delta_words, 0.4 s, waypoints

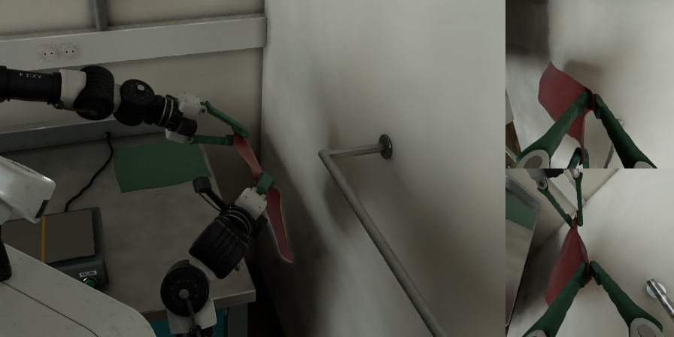R 34 709 914, 32 16 93, 51 -86 -2, 2. L -16 706 1081, 89 42 17, 42 -91 8, 6. Camera 1878, 1 59 80, 100 -2 0

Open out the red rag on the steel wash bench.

R right 1 tipright 1 close 1 L down 2 away 1 tipright 1 close 1
